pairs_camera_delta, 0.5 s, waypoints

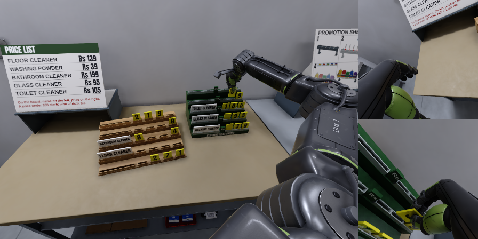R 281 -159 765, 33 66 68, -13 -68 72, 1, tips 15 39 124, 24 55 125, 6 55 125, -10 42 56, -22 41 51. L -474 114 228, 0 77 64, 59 52 -62, 96, tips 15 12 123, 21 -106 124, 4 -106 125, -13 -107 122, -28 -104 102. Base. Head -36 40. Camera 570, 0 -76 -64

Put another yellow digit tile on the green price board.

R: position x=+3 y=+2 z=+4 rotation rx=+0.6 ry=+0.0 rz=+0.0 grip=-1 thumb thumb_x=+1 thumb_y=+9 thumb_z=-4 index index_x=-1 index_y=-4 index_z=-1 middle middle_x=+0 middle_y=-4 middle_z=-2 ring ring_x=+0 ring_y=+0 ring_z=+0 little little_x=+0 little_y=+0 little_z=+0 | L: position x=+0 y=+0 z=+0 rotation rx=+0.1 ry=+0.0 rz=+0.0 | base forward=+0 left=+0 turn_left=+0.0
